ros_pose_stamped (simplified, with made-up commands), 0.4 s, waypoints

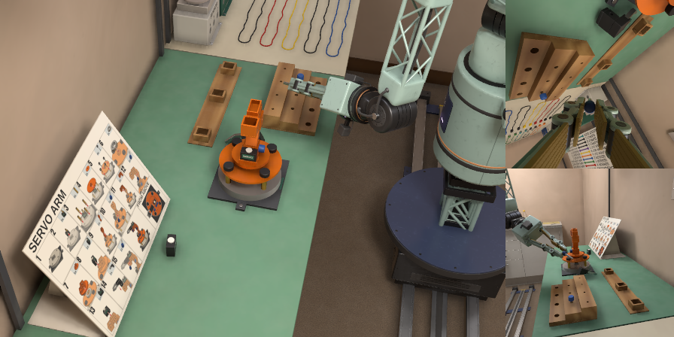R 565 296 172, 68 -61 -39, 71 45 54, 19. Base. Camera 426 1780 1339, 12 -70 -71, -98 -20 4
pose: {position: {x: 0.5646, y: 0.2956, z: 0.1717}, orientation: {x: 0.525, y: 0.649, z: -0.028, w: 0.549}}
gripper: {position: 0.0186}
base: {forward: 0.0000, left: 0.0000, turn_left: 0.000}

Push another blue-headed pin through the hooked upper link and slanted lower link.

pose: {position: {x: 0.5523, y: 0.3650, z: 0.1823}, orientation: {x: 0.319, y: 0.705, z: -0.018, w: 0.633}}
gripper: {position: 0.0128}
base: {forward: 0.0000, left: 0.0002, turn_left: 0.000}
